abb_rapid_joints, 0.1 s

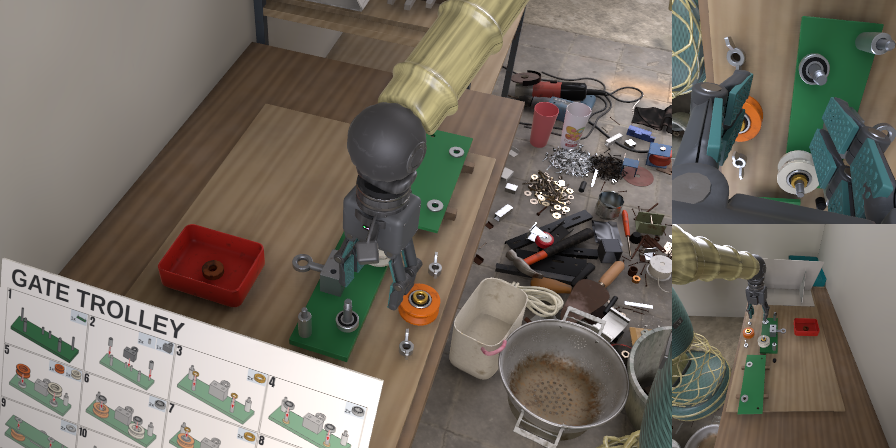R joints 132 15 63 114 -55 -65 -7, 561 110 111, 0 0 -100, 100 -3 0, 61. Torso joints 412. Camera 287 699 875, 35 -61 -72, -86 -51 1
MoveAbsJ [131.6,14.9,63.5,113.6,-55.4,-65.1,-7.0], vmax, fine, tool0;
g_MoveTo 61.3;
Set_torso [411.7];

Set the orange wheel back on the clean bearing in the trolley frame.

MoveAbsJ [132.4,18.5,62.7,119.8,-57.4,-63.7,-7.3], vmax, fine, tool0;
g_MoveTo 69.9;
